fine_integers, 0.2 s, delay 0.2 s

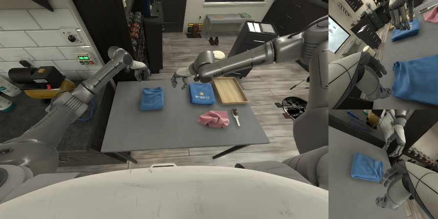R 635 -126 156, 0 0 -100, 51 86 0, 38, tips 14 24 134, 25 78 135, 7 78 135, -11 78 131. L 733 113 143, 0 0 -100, -50 87 0, 38, tips 14 -24 134, 25 -77 136, 6 -78 135, -11 -78 131. Base. Camera 126 -3 681, 54 -3 -84, -5 -100 0
63503,-12595,15628,-8224,-30303,-17,3793,1416,2379,13413,2495,7763,13536,701,7821,13539,-1140,7843,13106,73302,11289,14281,8049,-30315,-3,3805,1412,-2351,13418,2480,-7745,13553,597,-7808,13509,-1116,-7804,13149,0,0,0

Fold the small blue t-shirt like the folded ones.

63482,-12723,15710,-8214,-30304,-23,3792,1385,2342,13408,2481,7837,13516,703,7868,13515,-1138,7847,13102,73229,11239,14351,8055,-30318,-19,3794,1375,-2339,13416,2441,-7723,13516,631,-7846,13472,-1115,-7789,13081,4438,-5953,-5
